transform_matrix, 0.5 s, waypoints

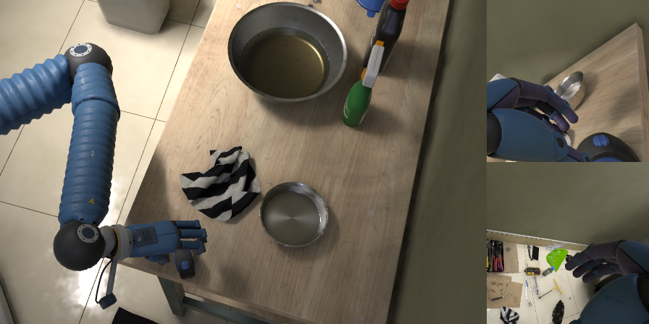R 688 103 1106, 0 0 -100, 100 0 0, 116, tips 15 -27 139, 23 111 142, 6 111 142, -11 111 137. L 434 764 964, 6 31 -95, -18 -93 -32, 65, tips 15 -1 143, 23 -81 142, 6 -81 142, -10 -82 137. Camera 746 693 2107, -35 22 -91, 47 88 4
right matrix: -0.001 1.000 -0.003 0.688 1.000 0.001 -0.002 0.103 -0.002 -0.003 -1.000 1.106; gripper: 0.116; thumb: 0.015 -0.027 0.139; index: 0.023 0.111 0.142; middle: 0.006 0.111 0.142; ring: -0.011 0.111 0.137
left matrix: 0.981 -0.183 0.062 0.434 -0.193 -0.930 0.313 0.764 0.000 -0.319 -0.948 0.964; gripper: 0.065; thumb: 0.015 -0.001 0.143; index: 0.023 -0.081 0.142; middle: 0.006 -0.081 0.142; ring: -0.010 -0.082 0.137

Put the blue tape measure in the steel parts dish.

right matrix: -0.001 1.000 -0.002 0.688 1.000 0.001 -0.001 0.102 -0.001 -0.002 -1.000 1.106
left matrix: 0.982 -0.180 0.066 0.435 -0.191 -0.928 0.321 0.764 0.003 -0.327 -0.945 0.930; gripper: 0.030; thumb: 0.015 -0.019 0.144; index: 0.023 -0.063 0.142; middle: 0.006 -0.063 0.142; ring: -0.010 -0.063 0.137
